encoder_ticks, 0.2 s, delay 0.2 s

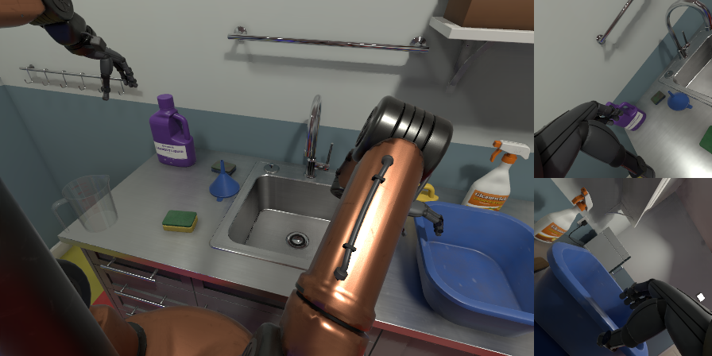R joints 3 47 -7 97 -91 82 143, 497 -411 1069, -3 -53 -85, -1 -85 53, 59, tips 13 3 105, 18 75 105, 3 74 105, -10 75 102. L joints 11 5 -1 85 -11 50 -15, 487 353 1338, 0 0 -100, -100 0 0, 81, tips 13 10 103, 18 -89 104, 3 -89 105, -11 -90 102. Torso joints 230. Camera -73 -175 1567, 78 21 -58, 27 -96 1
2080,2587,1973,3148,1010,2980,3679,59,13,3,105,18,75,105,3,74,105,-10,75,102,2173,2101,2036,3018,1928,2615,1878,81,13,10,103,18,-89,104,3,-89,105,-11,-90,102,230

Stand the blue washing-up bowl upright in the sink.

2113,2657,1958,3068,993,2944,3672,45,13,13,104,18,68,105,3,70,105,-10,70,102,2173,2100,2036,3018,1928,2615,1878,81,13,10,103,18,-89,104,3,-89,105,-11,-90,102,230
